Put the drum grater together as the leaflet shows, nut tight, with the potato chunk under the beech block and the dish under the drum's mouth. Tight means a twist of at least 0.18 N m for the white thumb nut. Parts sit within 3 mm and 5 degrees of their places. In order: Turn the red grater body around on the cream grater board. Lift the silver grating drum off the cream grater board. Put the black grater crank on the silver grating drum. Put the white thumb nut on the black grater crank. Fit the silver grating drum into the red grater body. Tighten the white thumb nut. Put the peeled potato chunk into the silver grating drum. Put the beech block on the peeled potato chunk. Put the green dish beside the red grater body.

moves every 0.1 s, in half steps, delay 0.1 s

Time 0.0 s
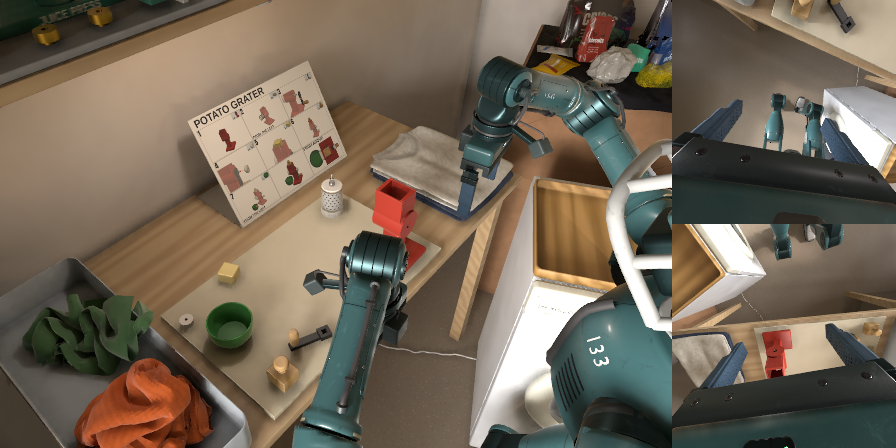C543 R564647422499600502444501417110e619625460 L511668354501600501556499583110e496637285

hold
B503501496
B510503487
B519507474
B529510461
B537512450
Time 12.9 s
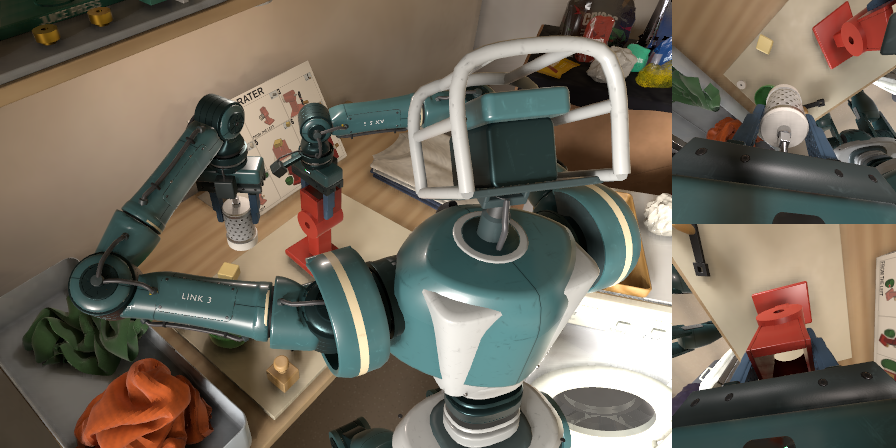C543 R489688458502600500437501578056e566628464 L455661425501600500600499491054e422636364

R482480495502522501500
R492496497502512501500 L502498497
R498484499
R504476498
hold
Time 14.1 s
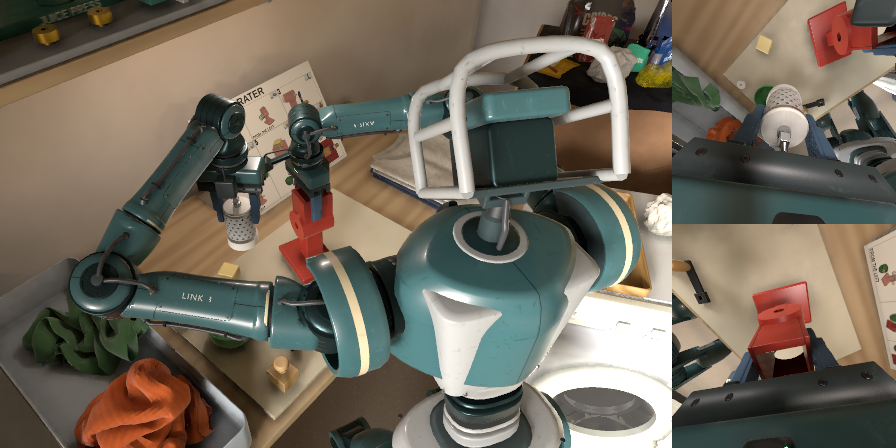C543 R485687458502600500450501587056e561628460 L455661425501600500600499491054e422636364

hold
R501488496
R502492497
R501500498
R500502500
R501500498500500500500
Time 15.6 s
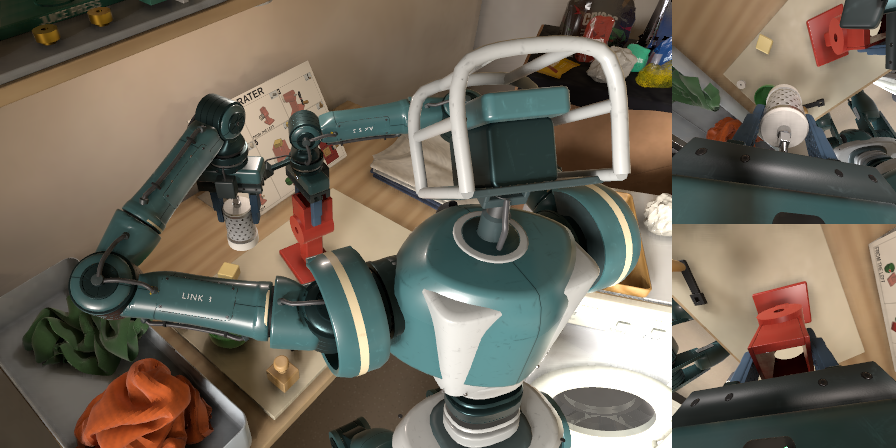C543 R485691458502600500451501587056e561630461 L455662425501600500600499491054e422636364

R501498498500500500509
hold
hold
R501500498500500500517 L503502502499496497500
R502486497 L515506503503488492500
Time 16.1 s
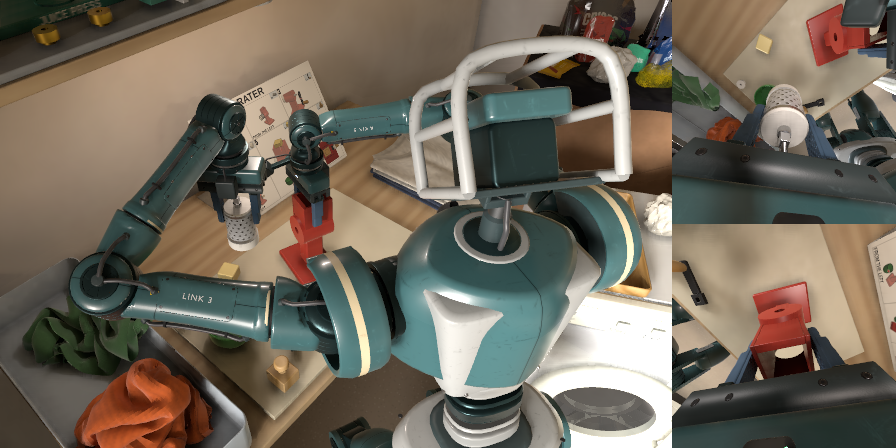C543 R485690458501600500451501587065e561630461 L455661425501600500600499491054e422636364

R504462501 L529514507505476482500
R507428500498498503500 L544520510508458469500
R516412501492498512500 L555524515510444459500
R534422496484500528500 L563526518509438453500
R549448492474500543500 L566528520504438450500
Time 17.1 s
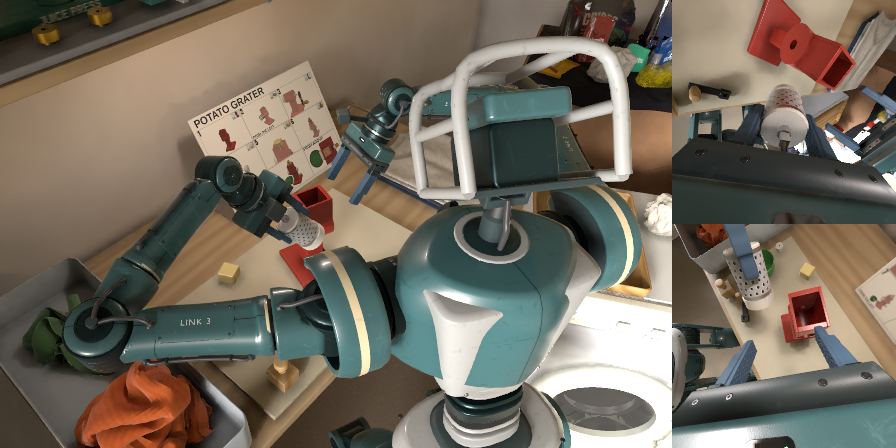C543 R504671454447579469450501586082e610641477 L482675433557577529547441565054e421646350

R573542491463498559500e636620446 L551520514483462443500
R567540494466498554500e609610433 L546516514482468447500
R565540495470500549500 L547516512481472449500
R563538496472500546500 L547516512479476448500
R550530497477500538500 L553518511475478440500
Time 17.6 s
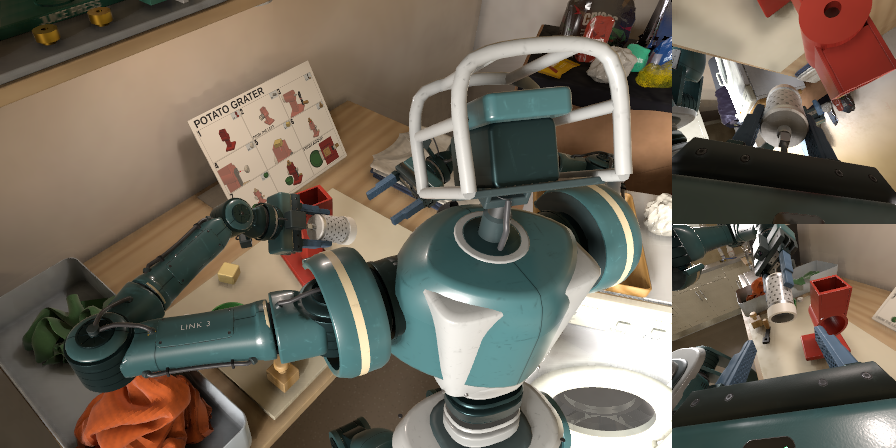C543 R525681452417526451449501586082e645672462 L497681436577548542489445583054e422650346

R534522499485500526500 L554520512471480435500
R517512499491500513500 L541518510477486448500
R504504501497500505500 L524510507486492467500
L518504505489496473500
L518506505488496475500
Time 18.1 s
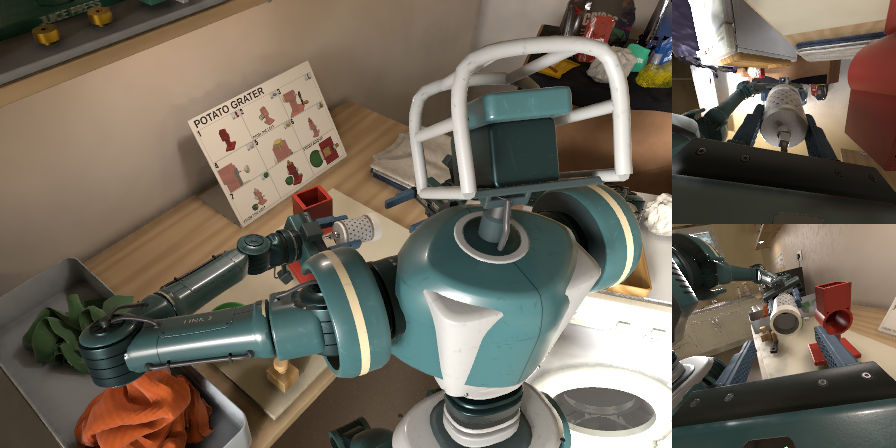C543 R533685452414502449449501586082e651683452 L510686439586516548456479587054e422660353

L518506505489496476500
L518506505490496475500
L518506505489496476500
L513504506492496483500
L505502503
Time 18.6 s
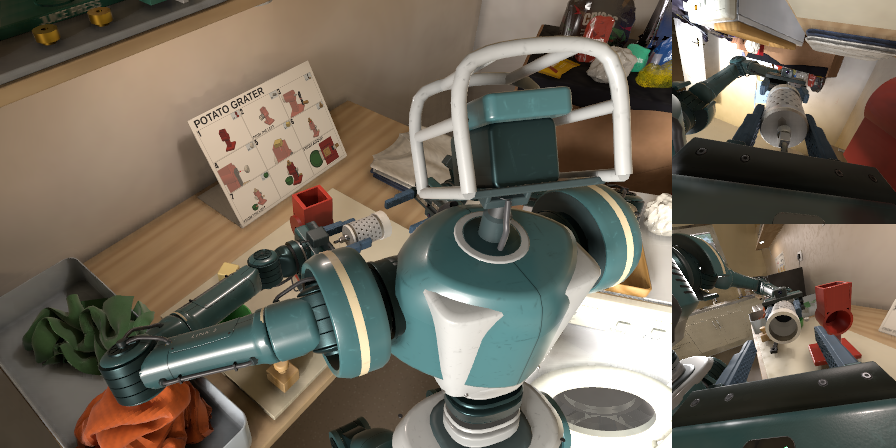C543 R533685452414502449449501586082e651683452 L515687440587502550450498587054e425672353

hold
hold
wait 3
L499500502
R497500501
hold
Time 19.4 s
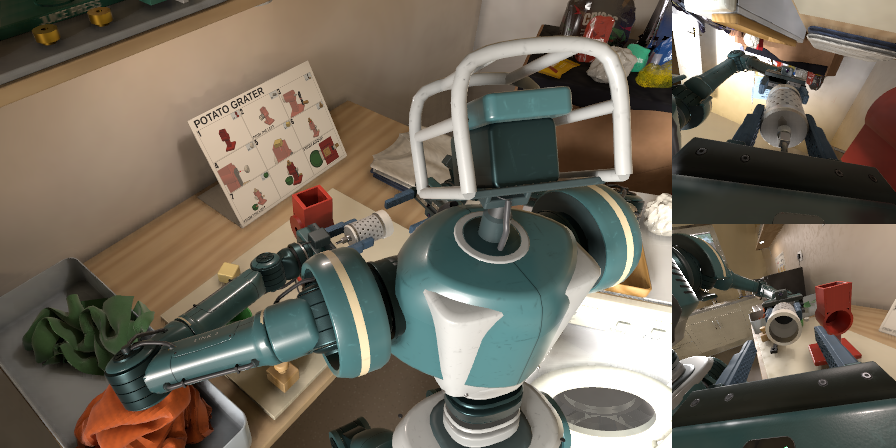C543 R533685452414502449449501586082e651683452 L516688441586500551449501586054e426675352

R500502500
hold
R498500499
R487498494
R474498485502500501500
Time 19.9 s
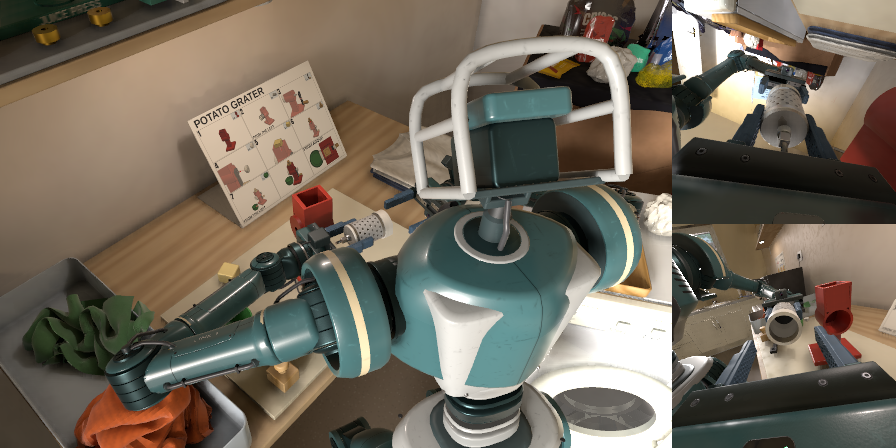C543 R533686452414502449449501586082e651684452 L516688441586500551449501586054e426675353

R464500478
R461500476502500501500
R467500481
R479500488
hold
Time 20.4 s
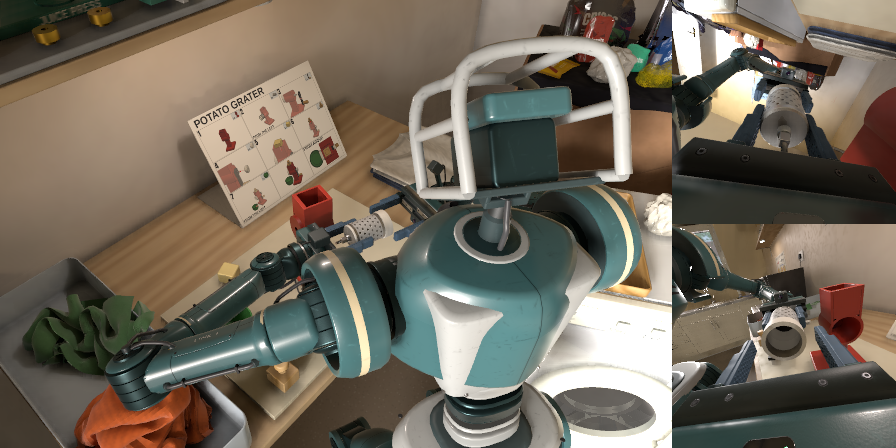C543 R524685447414502449449499586082e645687455 L516688441586500551449501586054e426675353

R498500499
R500500500500500500463
hold
hold
hold
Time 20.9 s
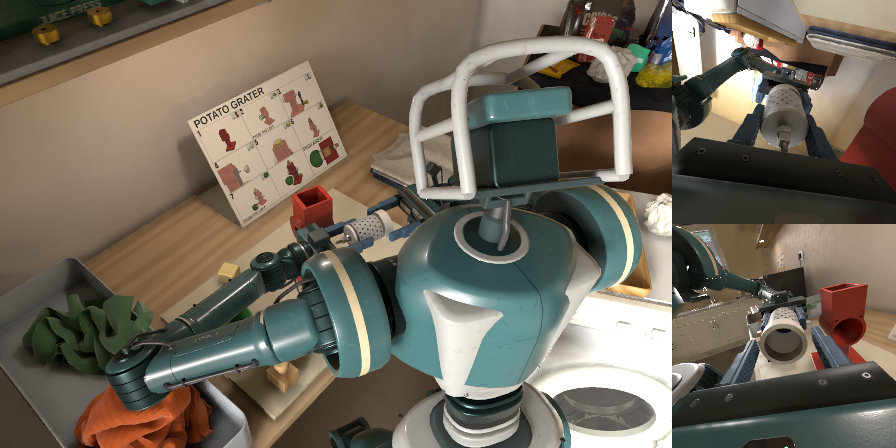C543 R522686446414502449449499586069e644687455 L516688441586500551449501586054e426675353

hold
hold
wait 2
R500498500 L500498500
R500490500e502488501 L500490500e501496498
R500476500e500474500 L500476500e501482498
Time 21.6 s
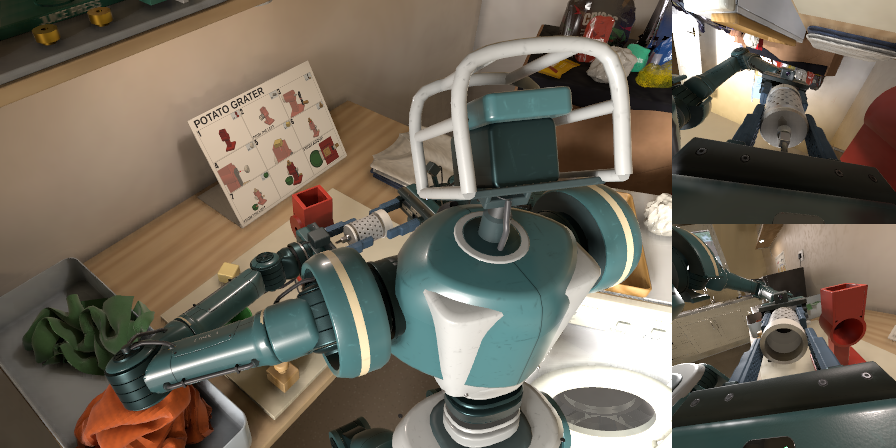C543 R522685446414502449449499586058e644687455 L516687441586500551449501586054e426675353

R500462500e500462500 L501462498e500464500
R500450500e501456503 L501452498e499454502
R500452500e501456503 L500452500e499456502
R500456500e500458500 L500456500e500460500
R500458500e500460500 L500458500e500458500
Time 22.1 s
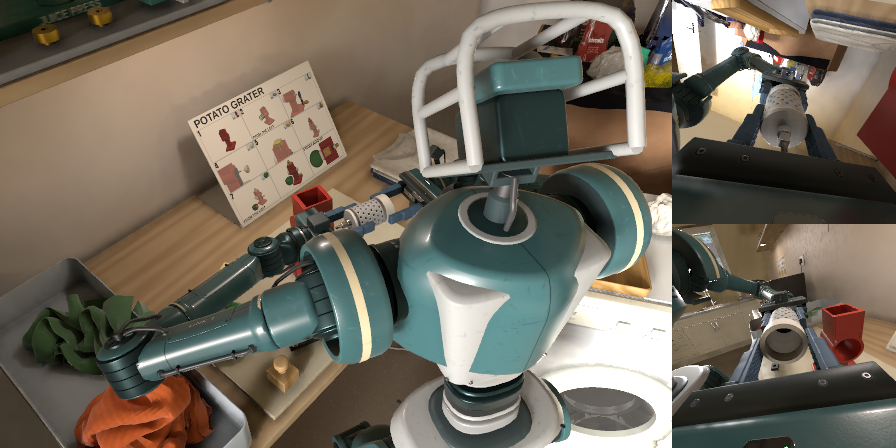C543 R523674446414502449449499586058e644677456 L516676441586500551449501586054e426665352

R500460500e500462500 L500460500e500460500
R500462500e500462500 L500462500e500462500
R500462500e500462500 L500464500e500462500
R500464500e500462500 L500464500e500464500
R500470500e499466497 L500472500e503468499
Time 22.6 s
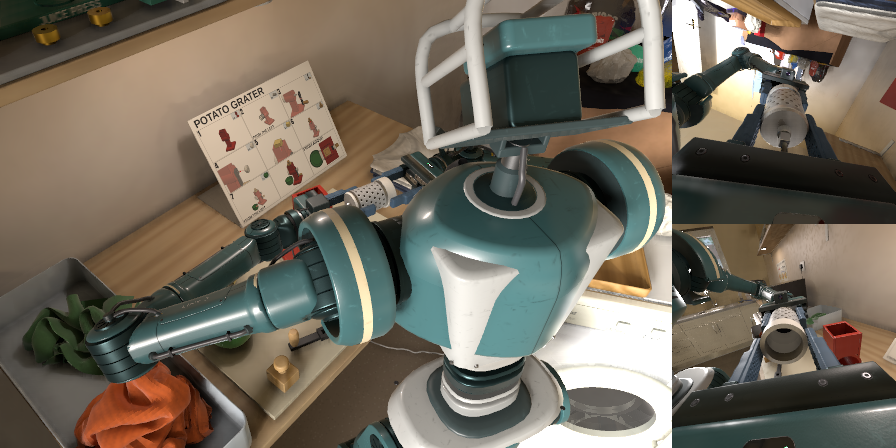C543 R523662446414502449449499586058e644666456 L516665441586500551449501586054e426654352

R500484500e498478496 L500484500e503478499
R500496500499500502500e499494497
hold
hold
hold
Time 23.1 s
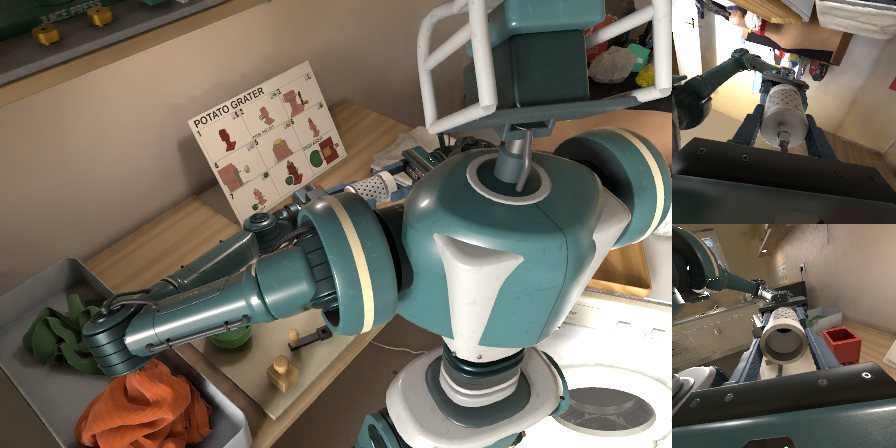C543 R523660446414501449449499586058e644661455 L516662441586500551449501586054e426649352

hold
B499501506
B496503520
B493506537
B490508551
B488509559
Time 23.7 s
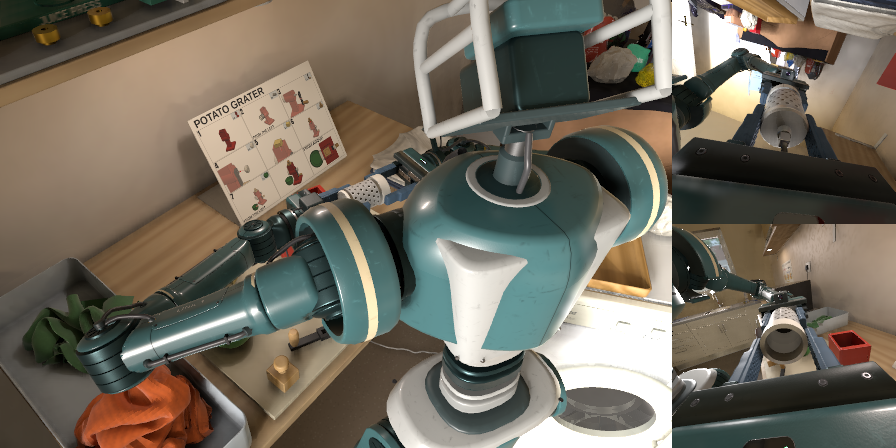C543 R517660442417501444444499583058e638661458 L511662436583500556444501583054e427649342

B487509563
B488509561
B489508553
B492506541
B495504525
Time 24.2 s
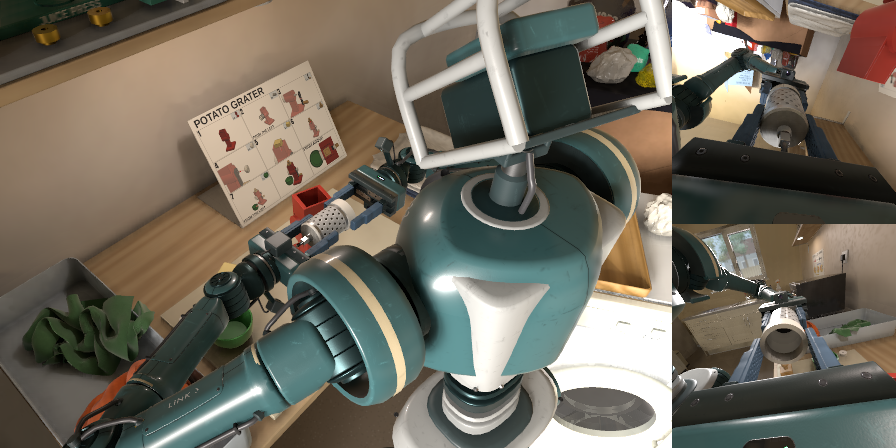C543 R500660423432501427427499568058e613661466 L495662416568500573427501568054e434649305

hold
hold
L502500501500500500514 B500500500
R500500500 L500500500500500500509
L498500499500500500516
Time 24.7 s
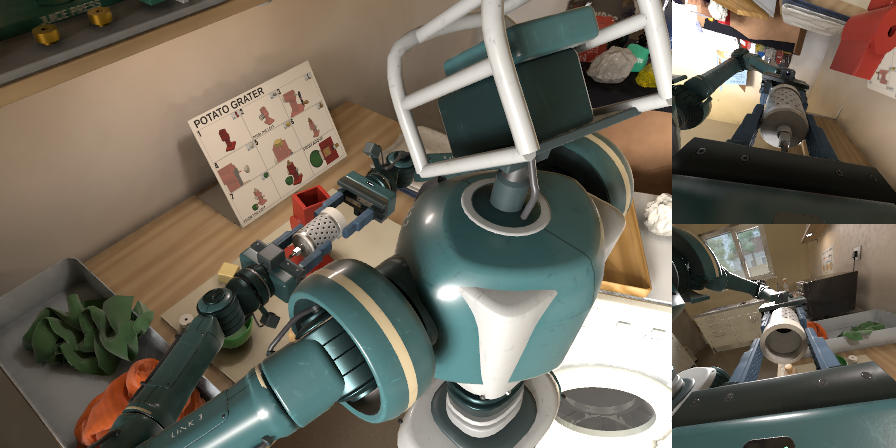C543 R497660419435501424424499565058e608661467 L492662412565500576424501565059e436649298

R503500502 L493500493
R509500508 L485500483
R518504519 L478508468497500505500e510480466
R530512532500504500500 L470520461491500513475e510468459
R541524539500506500500 L481534471483502525500e502464475
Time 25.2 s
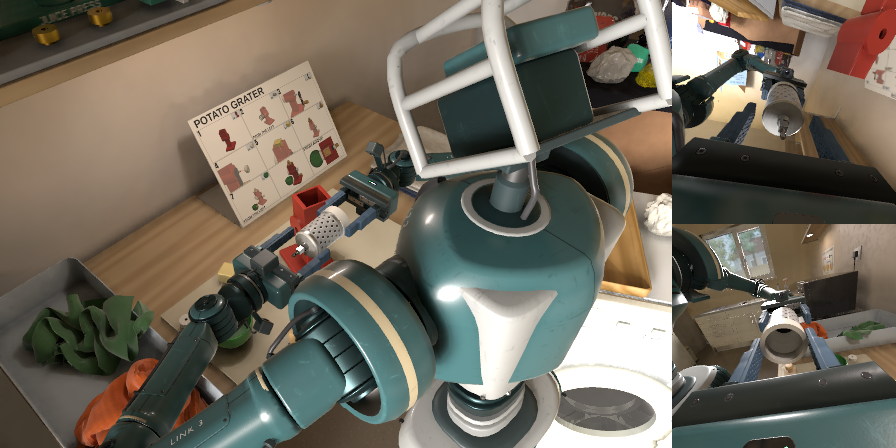C543 R499660421435501424424499565058e611661467 L489662407564502576424500564075e438647294

R546534543500508500500 L498550489475504534500e488468504
R548540544498510499500 L507558500473504537500
R543542543498512499500 L508556503473504537500
R540540541500510500500 L511552502473506537500
R540540541500510500500 L511552505473506537500
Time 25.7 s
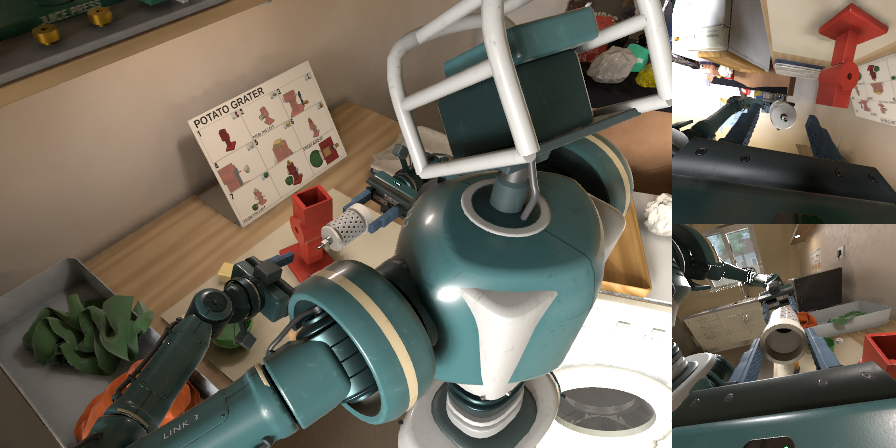C543 R511669432429501430430500571058e625658462 L488676404561537570427491568060e435640295

R542546549500512500500 L511562505471506541500
R550556566499514502500 L514578504461510551500e477528593
R550562581497516501500 L516584505455512557500e481538627
R542566595498518499500 L513588509451514559500e492544653
R526560601500516500500 L513586506450516558500e509540664
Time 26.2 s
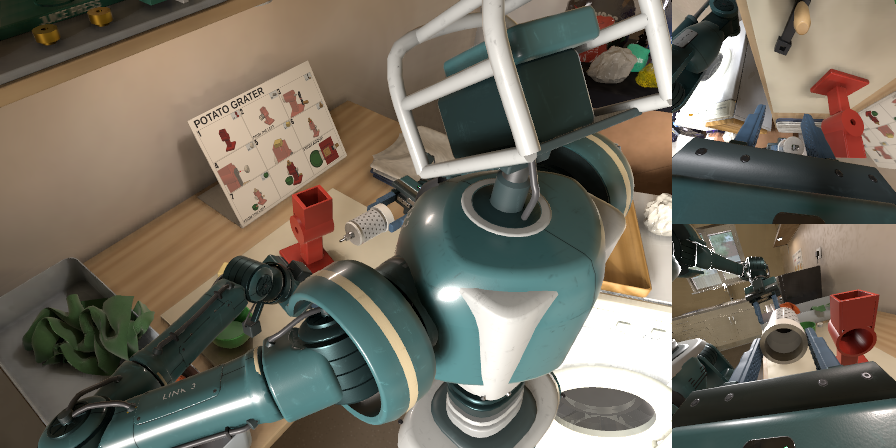C543 R524684449421501439439500579058e633656457 L491694404541579546439486578050e429646317

R504546603500512500500 L511576502451518552500e527528659
R482534596500510500500 L510564499456516545500e537520640
R464524577498506499500 L507544500466512533500
R458514549498504499500 L504524501481508518500
R466504518
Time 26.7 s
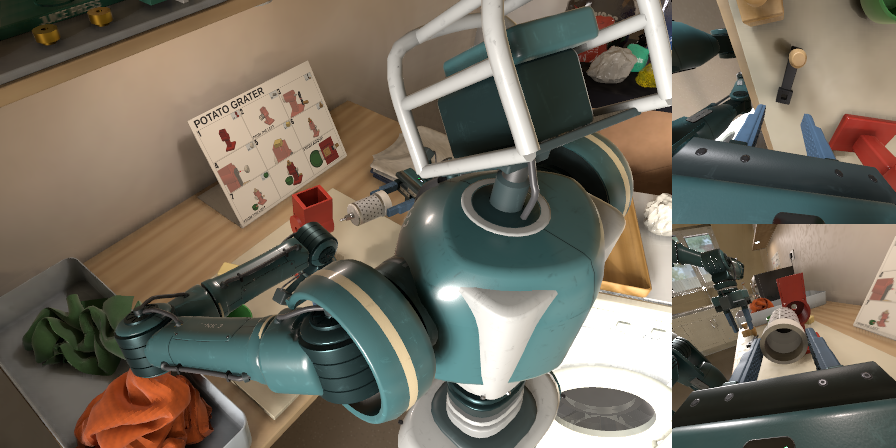C543 R524696475415501448448501585058e623664459 L494713405503600504456498590050e436653355

R478500500
hold
hold
hold
R491500496 L500522500
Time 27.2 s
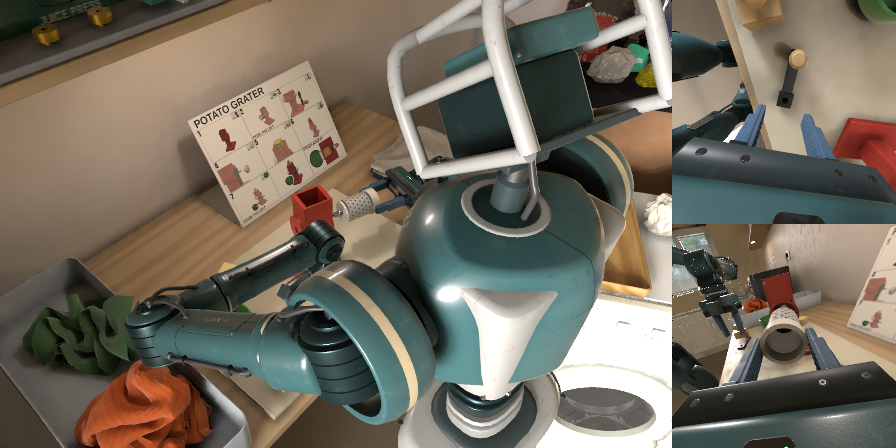C543 R519697477414501449449501586058e618666460 L494714405500600501458499591050e437654358

R481500490503500499500 L497542501
R469498482 L496554499
R459498478 L496556502
R456498476e479506506 L497544501
R457498474 L500528500500500500461
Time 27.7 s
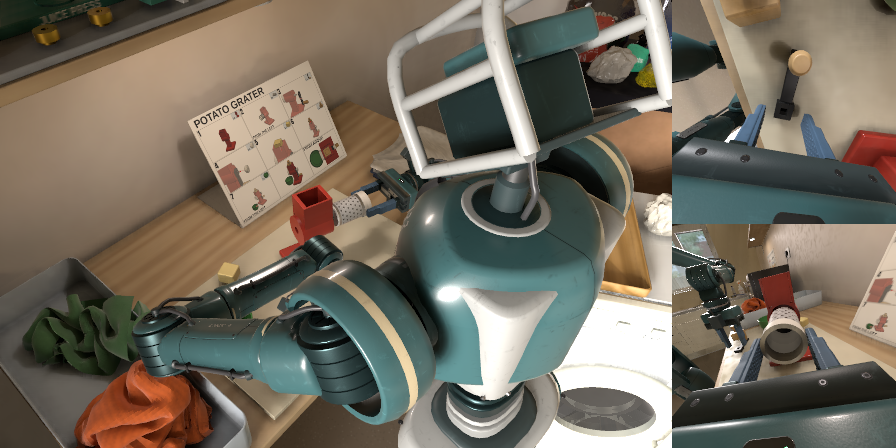C543 R512697474414502449449500586058e616668460 L493725406500600501458499591050e439659356

R457498474 L500514500
R459498475 Le499494502
R464498478
R471500483
R477502487
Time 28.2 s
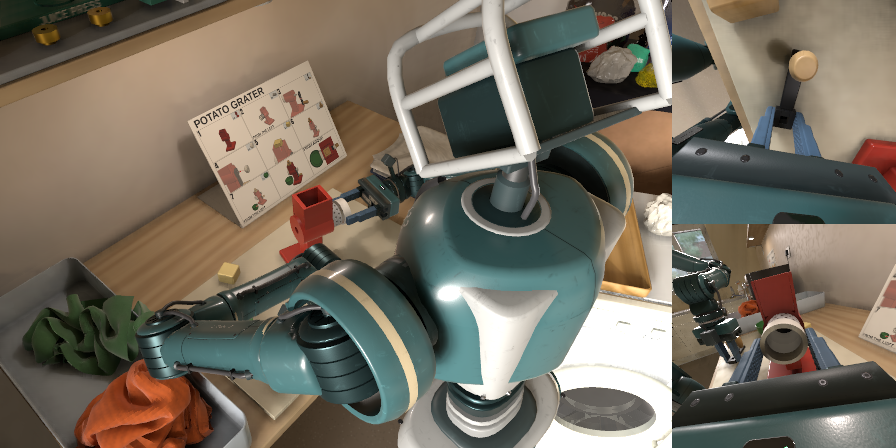C543 R501696467414502449449500586058e610670460 L493729405500600501458499591026e440659356

R481500490
R486500493
R489500495 L500496500
L503482499
L503464499
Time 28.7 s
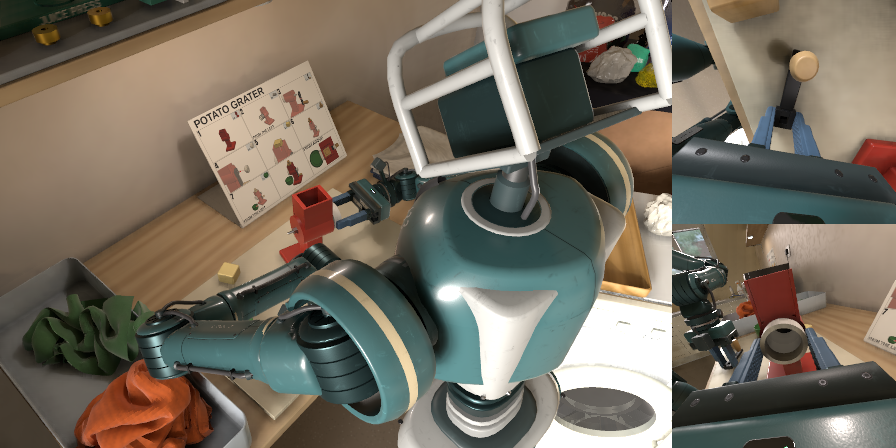C543 R496696464414502449449500586058e607671460 L493728405500600501458499591025e440659356

L500456500
L500458500
L500474500
hold
hold
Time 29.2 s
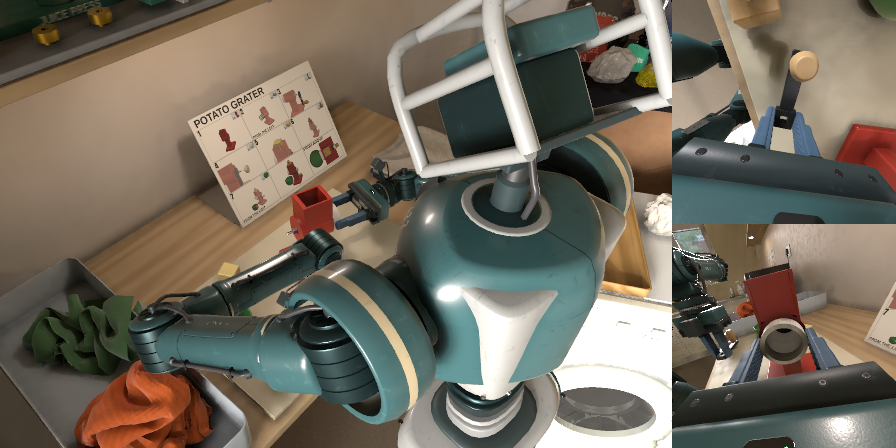C543 R496696464414502449449500586058e607671460 L493719405500600501458499591025e438656357

hold
R498498499 L495498511507498490500
R495498497 L486492524514498476500
R493500496 L472486542524498456500e471488428
L461476558533496440500
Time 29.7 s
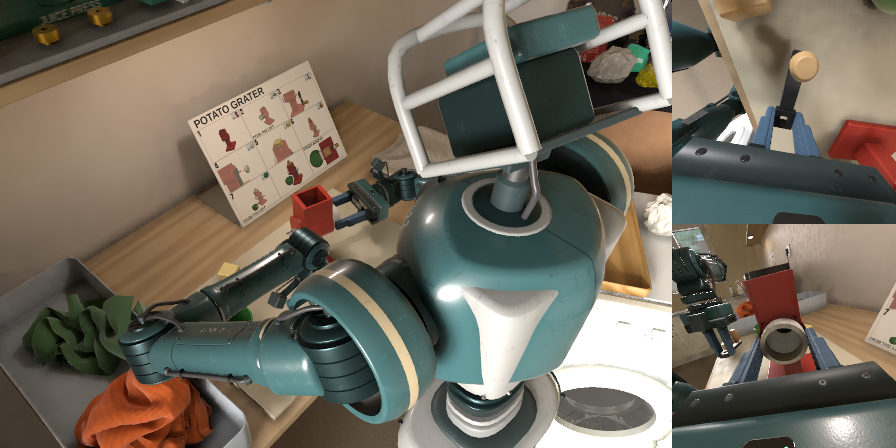C543 R495696464414502449449500586058e607671460 L492718409513599508457499590025e436656352

R497500498 L452466569539496430500
L447462573541496427500
L442460577542494425500
L440460576541494427500
L444460566538496432500
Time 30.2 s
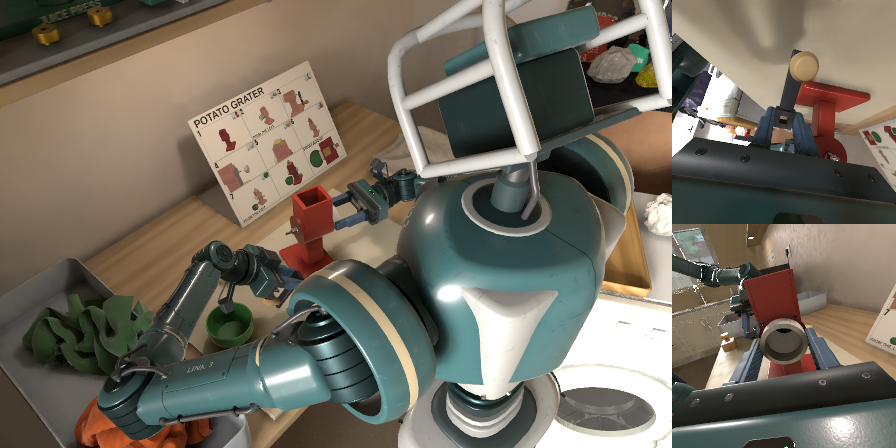C543 R495696464414502449449500586058e606671460 L478709429569561540451498587025e434659335

L449462560536498435500
L462466554532498444500
L476468554528498451500
L496478543518500466500
L511490527508500484500
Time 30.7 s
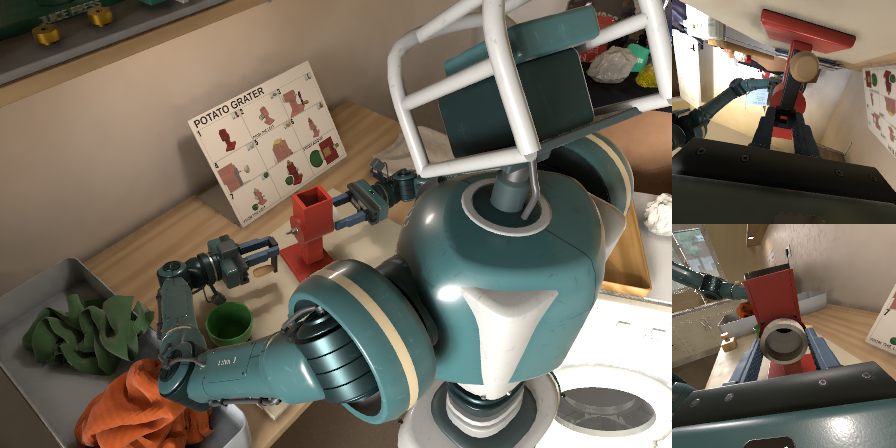C543 R495696464414502449449500586058e606671460 L468700445586504552448499586025e447672350

L514496514
hold
hold
hold
L505500503
L510500507502502501500
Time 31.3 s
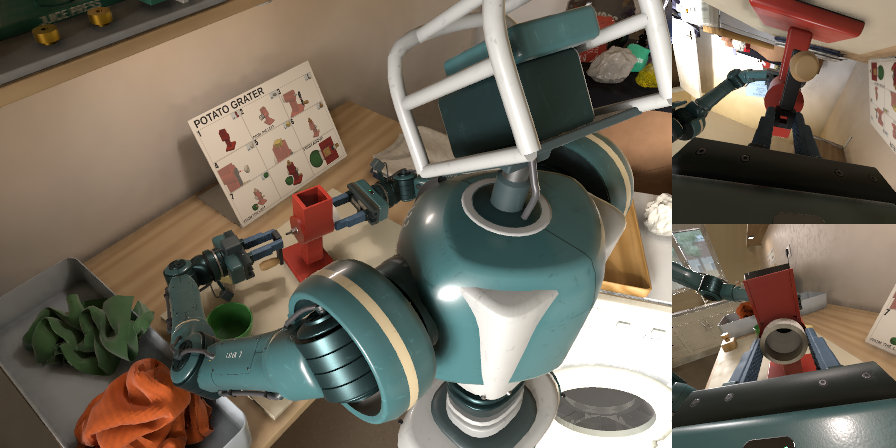C543 R495696464414502449449500586058e606671460 L470699448586500552448500586025e450673355

L518500509
L521500512502502501500
L523500513
L520500513
L518502509
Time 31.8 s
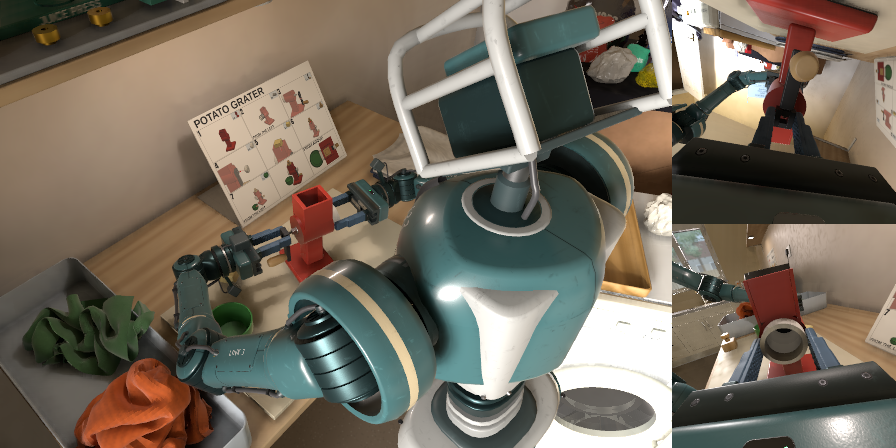C543 R495696464414502449449500586058e606671460 L475699451586500550450498586025e452674358

L513502506
L508500503
hold
hold
hold
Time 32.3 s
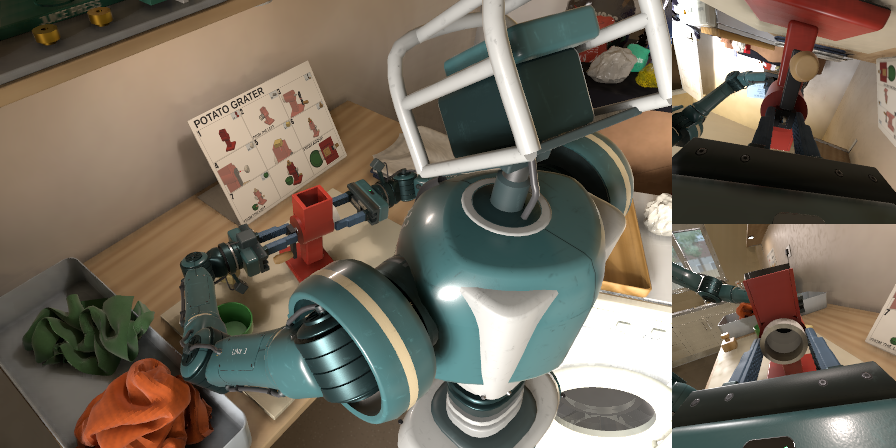C543 R495696464414502449449500586058e606671460 L477699452586500551449498586025e453674358

L503500502
L507500504
L507500504
L505500503
L505500503
hold
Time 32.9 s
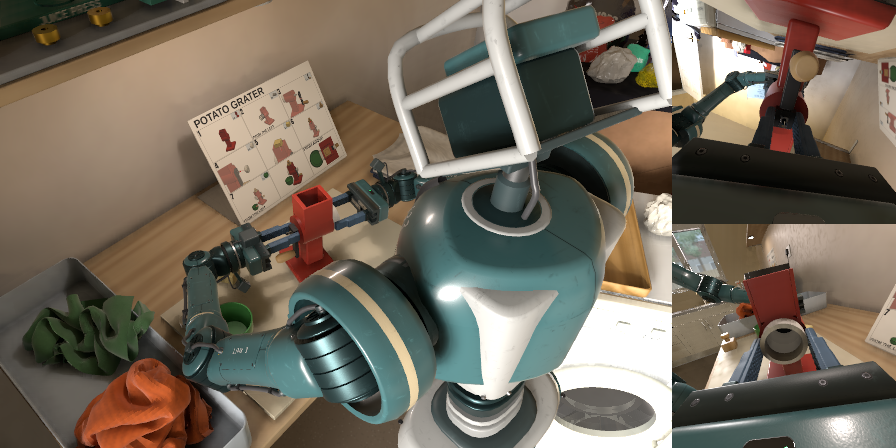C543 R495696464414502449449500586058e606671460 L479699453586500551449498586025e453674359

hold
L503498502501500498514
L503498502501500498509
hold
hold
L489500495500500500516
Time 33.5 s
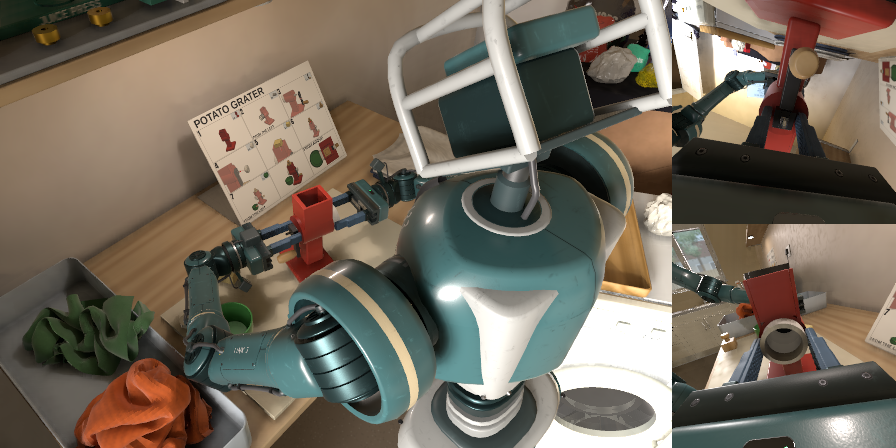C543 R495697464414502449449500586058e606671460 L479699453586499551449498586034e454675359

L473502487
L453504474500500507500
L434510459501502520500e462476475
L425518450501504539500
L426528449500508562500
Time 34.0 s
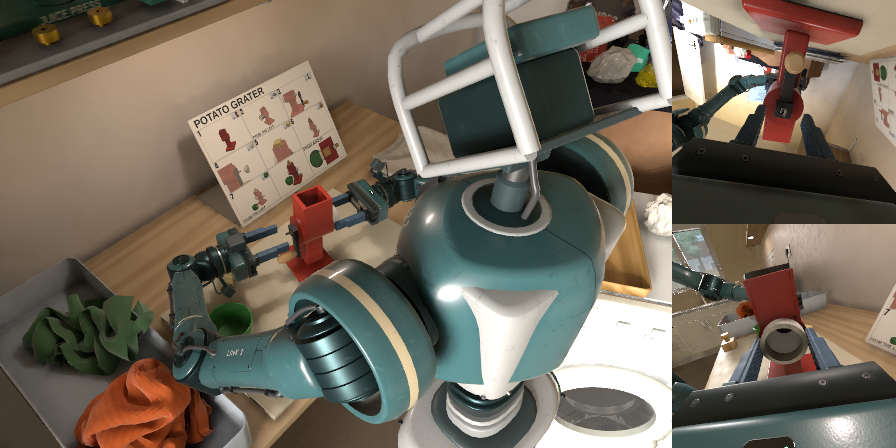C543 R495697464414502449449500586058e606671460 L469700448586505550450494587050e449672356

L428532450500514577500
L426536449499518581500
L424536448496522582500
L423532446493528579500
L421530445490534577500
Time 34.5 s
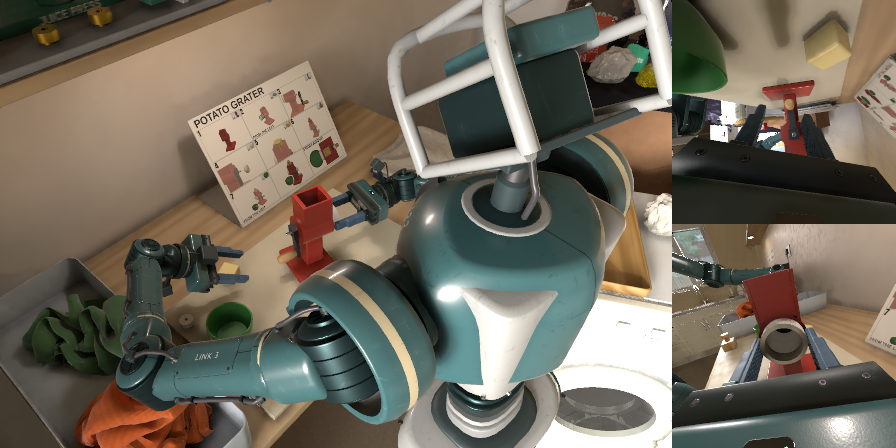C543 R495697464414502449449500586058e607671460 L448709433569561539477468592050e436659344

L424528445485536574500e476450489
L424524445481538572500e481456497
L422524448477540567500e488464499
L435520457479534553500
L455512470485524538500
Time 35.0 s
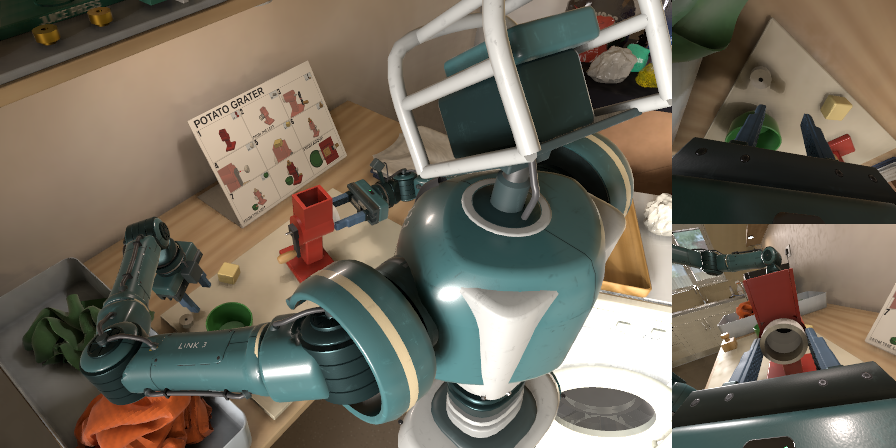C543 R495697464414502449449500586058e607672460 L423716417515599508535488593050e429646342

L476506482490512522500
L491502492
hold
L500500500
hold
L500508500
